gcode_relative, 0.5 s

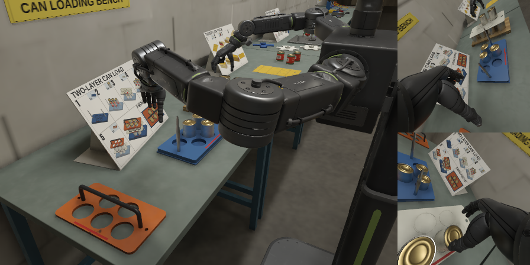R 579 -259 201, 1 0 -100, 77 63 1, 67, tips 12 0 105, 20 79 105, 5 78 106, -8 34 56, -18 32 50. L 501 324 242, 0 0 -100, -67 74 0, 81, tips 13 10 103, 18 -89 104, 3 -90 105, -11 -90 102, -24 -88 86. Base. Camera 28 911 587, 44 -76 -49, -87 -50 -1

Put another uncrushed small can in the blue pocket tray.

T1 G91 G1 X-1.6 Y-6.8 Z-9.7 A0.1 B-0.1 C0.2 S66.6
